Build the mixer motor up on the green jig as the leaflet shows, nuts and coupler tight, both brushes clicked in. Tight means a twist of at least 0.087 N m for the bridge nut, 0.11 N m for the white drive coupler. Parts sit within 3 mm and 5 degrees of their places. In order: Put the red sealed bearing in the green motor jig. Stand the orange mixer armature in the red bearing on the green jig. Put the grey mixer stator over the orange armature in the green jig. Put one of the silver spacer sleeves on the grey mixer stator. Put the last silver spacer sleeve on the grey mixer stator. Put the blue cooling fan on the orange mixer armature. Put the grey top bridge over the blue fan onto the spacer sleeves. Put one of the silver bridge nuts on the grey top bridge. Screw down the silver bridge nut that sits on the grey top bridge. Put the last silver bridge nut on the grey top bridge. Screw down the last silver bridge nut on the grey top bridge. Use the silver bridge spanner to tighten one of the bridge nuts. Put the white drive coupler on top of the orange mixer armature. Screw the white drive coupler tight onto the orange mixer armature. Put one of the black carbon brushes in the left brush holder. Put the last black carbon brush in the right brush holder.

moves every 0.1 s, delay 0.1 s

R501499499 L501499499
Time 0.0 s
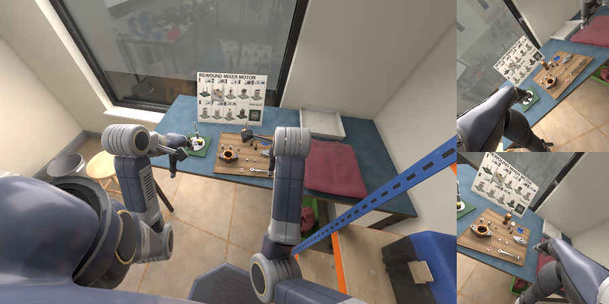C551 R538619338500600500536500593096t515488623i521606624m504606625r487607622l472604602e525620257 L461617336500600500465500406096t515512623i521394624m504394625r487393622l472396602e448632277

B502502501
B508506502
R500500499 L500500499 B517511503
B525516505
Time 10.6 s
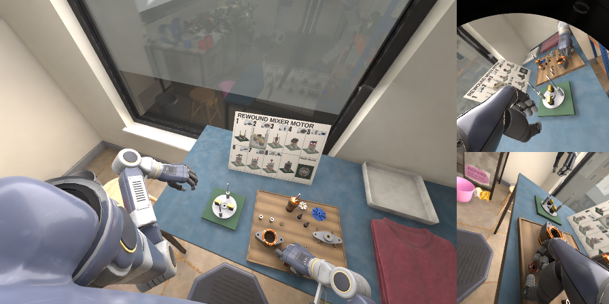C551 R552690270499600500431500572015t517525606i517567608m506543575r490540567l479539560e579615181 L459653330520598503403521488019t515470625i521436625m504435626r488435622l472433609e451634265

Rt500503500i500495500
hold
Rt500503500i500495500
Rt500501500i500499500
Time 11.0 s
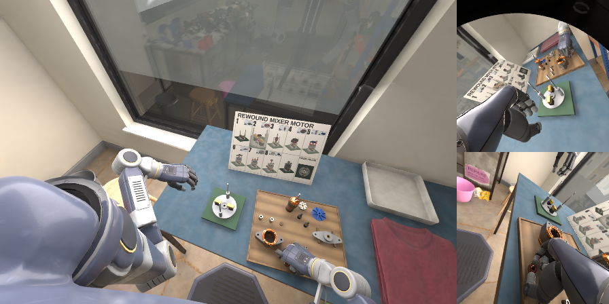C551 R552690270499600500431500572009t517529606i518562608m506543575r490540567l479539560e579615181 L459653330520598503403521488019t515470625i521436625m504435626r488435622l472433609e451634265

Rt500501499i500498499m500500499r500500499l500500499
Rt501502499i501497498m500500497r500500497l500500497
hold
R500496499t501503499i501495498m500500497r500500497
R500492499t500503499m500500497r500500497l501500497
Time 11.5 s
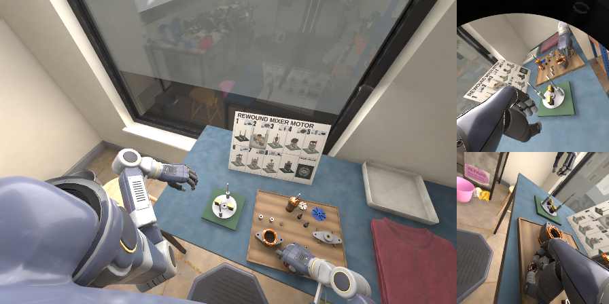C551 R552690270499600500431500572008t518530606i518562608m506543572r490540564l479539557e578615181 L459653330520598503403521488019t515470625i521436625m504435626r488435622l472433609e451634265

R500490499m500500497r500500497
R499489499m500500497r500500497
R499485502500502500500t499503498m500500497r500500497l500501498
R498480506500503500500
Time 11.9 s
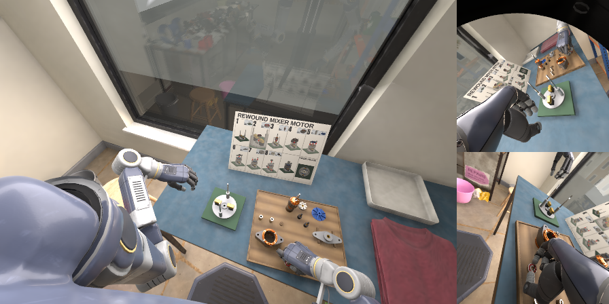C550 R552685270499600500431500572008t518530607i518562608m506543568r490540560l479539555e579614180 L459653330520598503403521488019t515470625i521436625m504435626r488435622l472433609e451634265

R496477514500504500500m500500497r500501498
R493477524500506500500
R491480536500507500500m500501498l500501499
R489484544500507500500
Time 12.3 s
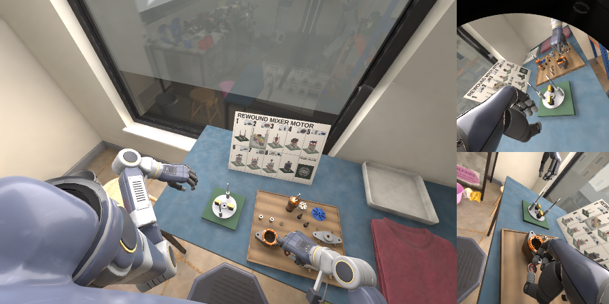C550 R550675279499600500437499577008t518530607i518562608m506543565r491540558l479540553e576618183 L459653330520598503403521488019t515470625i521436625m504435626r488435622l472433609e451634265

R489491545500508500500r499501499
R490496543500507499500
R492501537500506499500
R493505530500506500500
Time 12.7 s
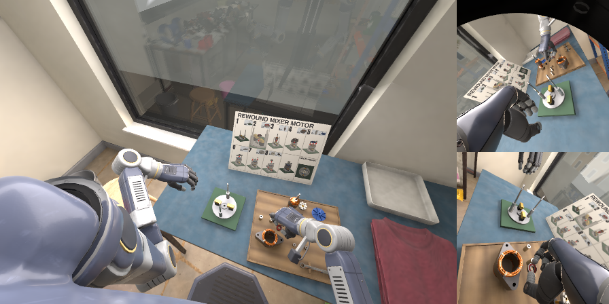C551 R546672299499600500446500584008t518530607i518562608m506544564r490541558l479541552e565629200 L459653330520598503403521488019t515470625i521436625m504435626r488435622l472433609e451634264

R495509521501504500500
R497512513501503500500
R499512505
R500509501
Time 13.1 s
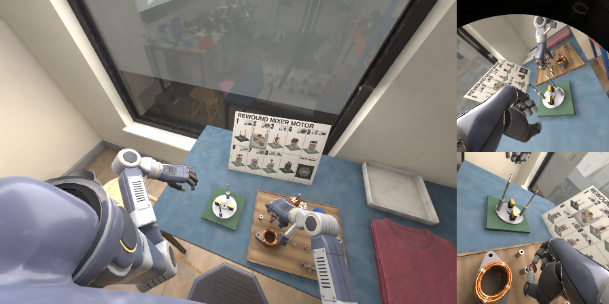C551 R544677308499600499451500587008t518530607i518562608m506544564r490541558l479541552e557633210 L459653330520598503403521488019t515470625i521436625m504435626r488435622l472433609e451634264

R500505499
hold
hold
hold
R500501499500501499500
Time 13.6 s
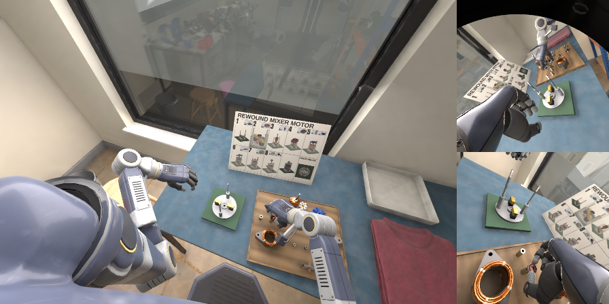C551 R544679308499600500451500587008t518530607i518562608m506544564r490541558l479541552e557633210 L459653330520598503403521488019t515470625i521436625m504435626r488435622l472433609e451634264

R500503500
R500503500
R500503500
R500503500
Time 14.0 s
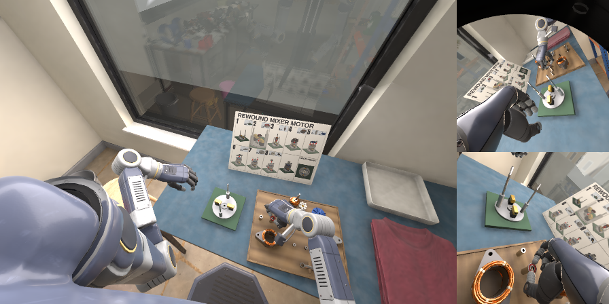C551 R544680308500600499452501587008t518530607i518562608m506544564r490541558l479541552e557633210 L459653330520598503403521488019t515470625i521436625m504435626r488435622l472433609e451634264

R500503499
R500503498
R500503498
R500503499
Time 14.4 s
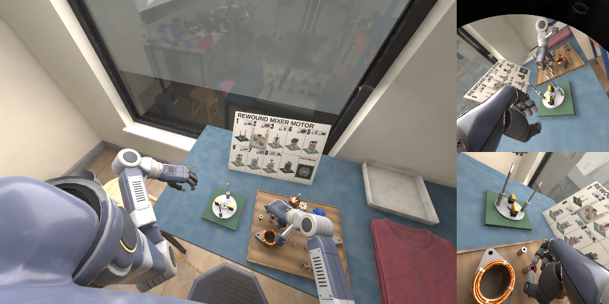C551 R544681308500600499452500588008t518530607i518562608m506544564r490541558l479541552e557633210 L459653330520598503403521488019t515470625i521436625m504435626r488435622l472433609e451634264

R500499499
hold
hold
hold
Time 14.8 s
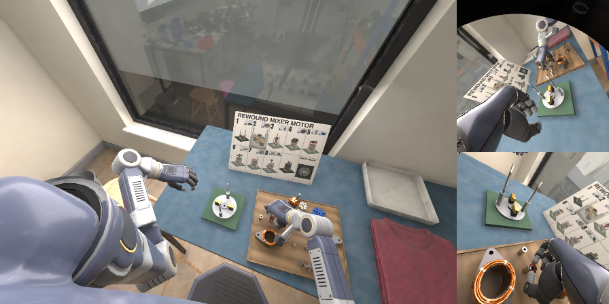C551 R544682308500600499452500587008t518530607i518562608m506544564r490541558l479541552e557633210 L459653330520598503403521488019t515470625i521436625m504435626r488435622l472433609e451634264

hold
hold
Ri501496499r500501500
Rt500501499i500498499
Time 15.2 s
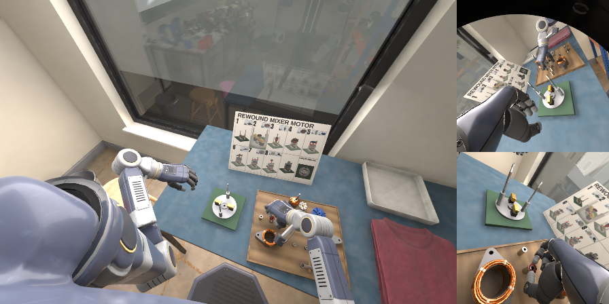C551 R544682308500600499452500587008t518530607i518562608m506544564r490541558l479541552e557633210 L459653330520598503403521488019t515470625i521436625m504435626r488435622l472433609e451634264

Rt500499500i500501500r500499500
R500500499t500498500i500502499r500499500
Rt500496501i500504500
Rt499492501i499509500m500499503r500500502l500499502
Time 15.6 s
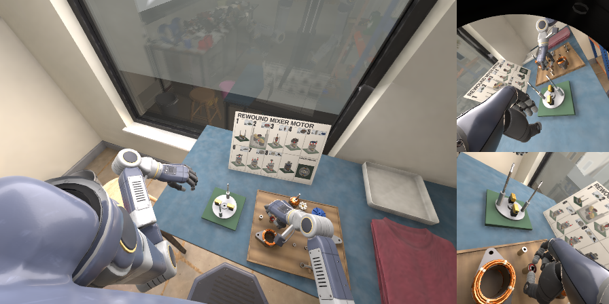C551 R544682308500600500452500588009t518530607i518563608m506544564r490541558l479541552e557633210 L459653330520598503403521488019t515470625i521436625m504435626r488435622l472433609e451634264

Rt499494501m500500506r500498503l500498503
Rt499496500i499505500m500500506r500499506l501497503
Rt500500499m500500506l501498503
Rm500500504
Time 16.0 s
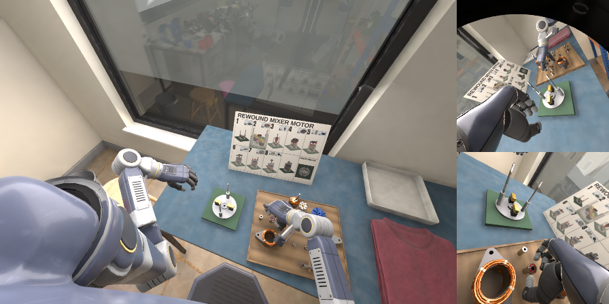C551 R544682308500600499452500587020t517522608i517571608m506544569r490539561l479539555e557633210 L459653330520598503403521488019t515470625i521436625m504435626r488435622l472433609e451634264

Rm500500503r500500502l500500502
Rr500500502
Rl500500501
R500495499l500500501
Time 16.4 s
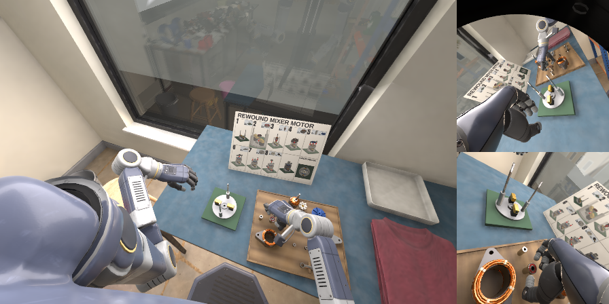C551 R544682308500600499452500587020t517523607i517571608m506544574r490540565l479538558e557633210 L459653330520598503403521488019t515470625i521436625m504435626r488435622l472433609e451634264

R501490499
R501487499501502501500l500501501
R500484499501504503500
R500479497502505504500l500501501
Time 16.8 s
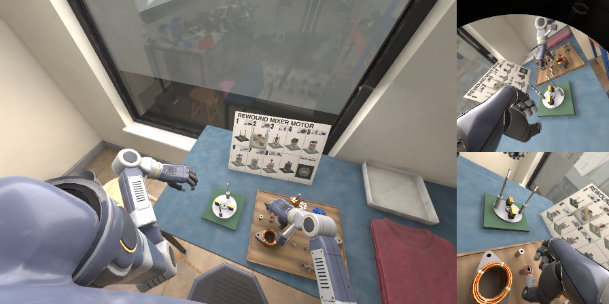C551 R545677308499600500453499588019t517523607i517571608m506544574r490540566l479539559e558633210 L459653330520598503403521488019t515470625i521436625m504435626r488435622l472433609e451634264

R500474497504507505500
R500474496504508505500
R499478496503507505500
R500492498503505504500
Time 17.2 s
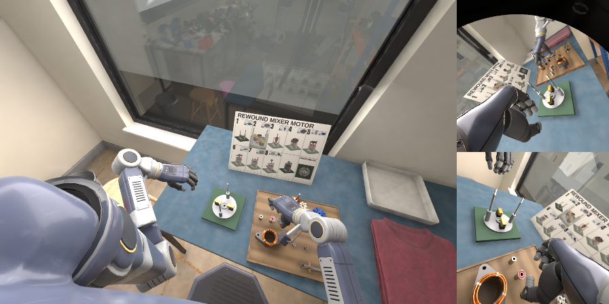C551 R544666307492599506463491593019t517523607i517571608m506544574r490540566l479539559e560631206 L459653330520598503403521488019t515470625i521436625m504435626r488435622l472433609e451634264

R500507499502503503500
R500513499501502502500
R500510499
R500505499
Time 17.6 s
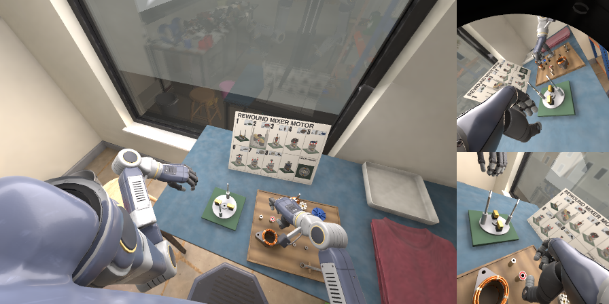C551 R544669307488599509468488594019t517523607i517571608m506544574r490540566l479539559e562630202 L459653330520598503403521488019t515470625i521436625m504435626r488435622l472433609e451634264

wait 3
Rt500498503i499502504
Rt501491511i498511513
Rt501480517i498524517
Rt500471514i499527512
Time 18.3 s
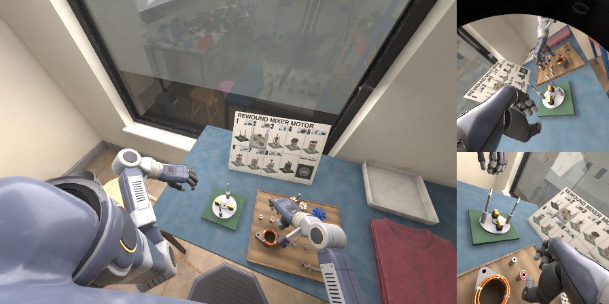C551 R544670307488599509468488594024t517521610i516575613m506544574r490540566l479539559e562630202 L459653330520598503403521488019t515470625i521436625m504435626r488435622l472433609e451634264

Rt500474506i501521503
Rt498485500i501511499
Rt498493498
hold
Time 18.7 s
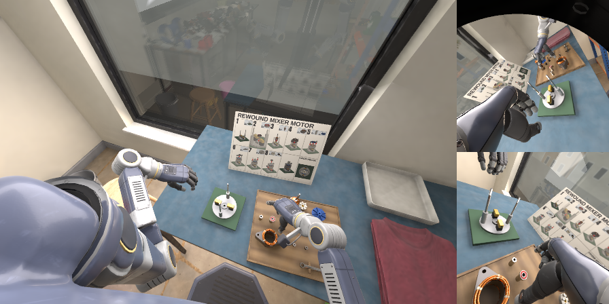C551 R544670307488599509468488594068t517491624i515604624m506544574r490540566l479539559e562630202 L459653330520598503403521488019t515470625i521436625m504435626r488435622l472433609e451634264

hold
R500503499t499511501i500493501
R500507499t499517501i499488501
R500508499i500488501
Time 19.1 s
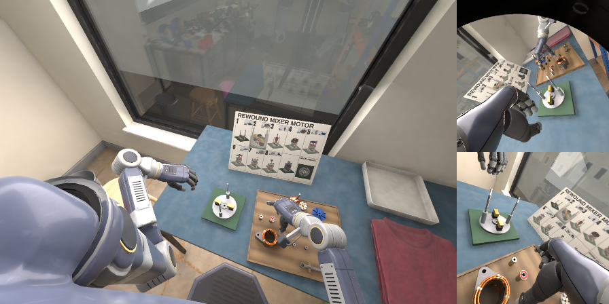C551 R544670307488599509468488594068t516490623i515602625m506544574r490540566l479539559e562630202 L459653330520598503403521488019t515470625i521436625m504435626r488435622l472433609e451634264

R500508499t500512500
R500509499t500514500i500493499
R500509499t500515500i500491499
R500509498t500513500i500490500
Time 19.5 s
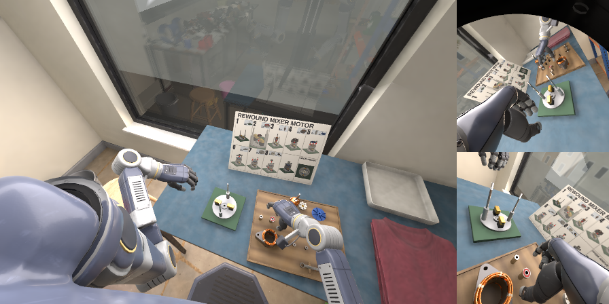C551 R544674307488599509468488594043t515509624i515589626m506544574r490540566l479539559e563630202 L459653330520598503403521488019t515470625i521436625m504435626r488435622l472433609e451634264

R500509499t500504500i500488500
R500508499t500501500i500489500
R500505499t500501500i500495500
R500503499t500502500i500497500
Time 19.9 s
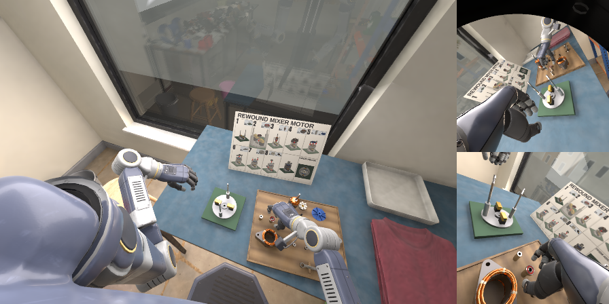C551 R544678307488599509468488594025t515519624i515575626m506544574r490540566l479539559e563630202 L459653330520598503403521488019t515470625i521436625m504435626r488435622l472433609e451634264

Rt500501500i500497500
Rt501505499i501492499m500500498r500501498l500500498
Rt500502500i500498500m500500501r500501500l501500500
Rt500503500i500497500r500500501
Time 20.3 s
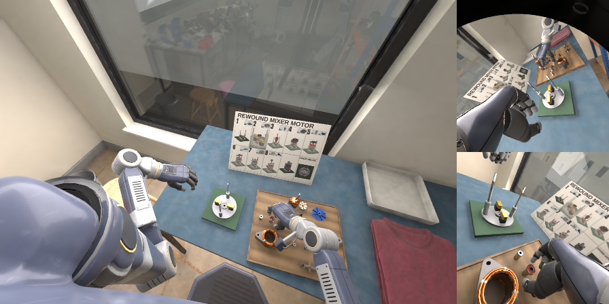C551 R544679307488599509468488594021t515521624i515571625m506544573r490540565l479539559e563630202 L459653330520598503403521488019t515470625i521436625m504435626r488435622l472433609e451634264

Rt500503500i499497500l500500501
hold
Rt500504500i500495500
Ri500496500
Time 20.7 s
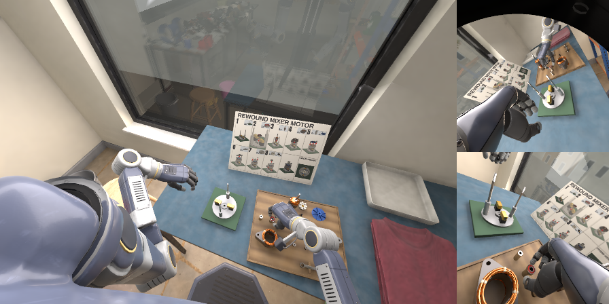C551 R544679307488599509468488594014t515525624i515566625m506544574r490540566l479539559e563630202 L459653330520598503403521488019t515470625i521436625m504435626r488435622l472433609e451634264

Rt499503500i500496500
Rt499503500i500495500
Rt500504500
R500499499t500501500i500498500
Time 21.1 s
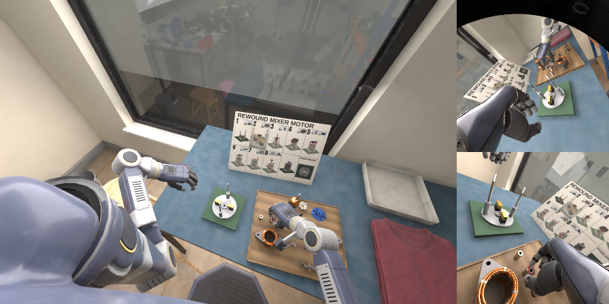C551 R544679307488599509468488594010t515528624i515562626m506544575r490540566l479539559e563630202 L459653330520598503403521488019t515470625i521436625m504435626r488435622l472433609e451634264

R500496499t501505499i501495498m500500498r500501498l500500499
R500492499t501506498i501493497m500500497r500500497l501500497
R500490499t501509498i501492498
R498489499m500500497r500500497
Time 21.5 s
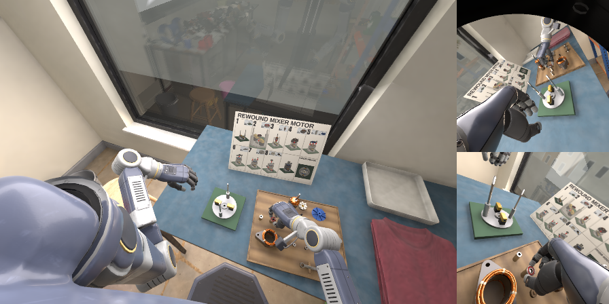C551 R544677307488599509468488594009t515528624i516561625m506544573r490540564l479539558e563630202 L459653330520598503403521488019t515470625i521436625m504435626r488435622l472433609e451634264

R493486501m500500497r500500497l500500498
R487484504m500500497l500500498
R479481505500501500500m500500497r500500497l500500498
R471478506m500500497l500501498
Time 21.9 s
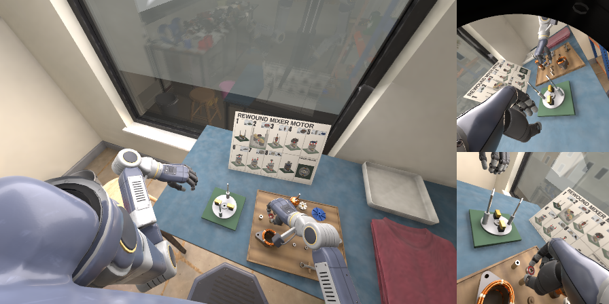C551 R540670308488599509468488594009t515529624i515561626m506544569r490540561l479539555e562631203 L459653330520598503403521488019t515470625i521436625m504435626r488435622l472433609e451634264

R464477508500501500500
R460476509500502500500m500500497r500501498l500501498
R458477510500502500500
R457478511
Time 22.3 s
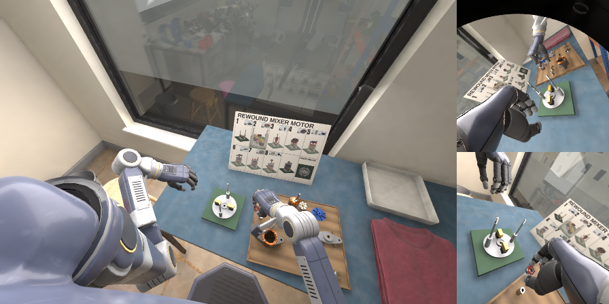C551 R524660313489599509471488595009t515529624i515561626m507544566r490541559l479540553e558633210 L459653330520598503403521488019t515470625i521436625m504435626r488435622l472433609e451634264

R457479511500501500500m500500499r500501499l500501499
R457480511500502500500
R459485510500502500500
R463492509e476498520
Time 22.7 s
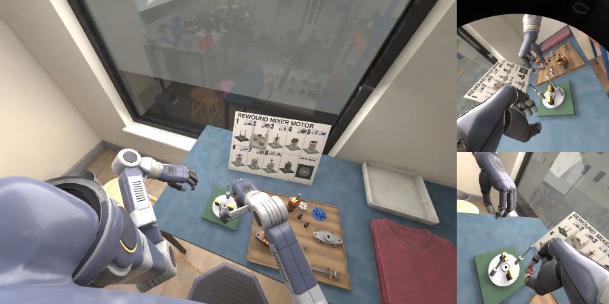C551 R504651319489599509473488596009t515529624i515561626m507544565r490542557l478541552e550634222 L460653330520598503403521488019t515470625i521436625m504435626r488435622l472433609e451634264

R475505506
R487517503
R496521501501501500500
R500519498
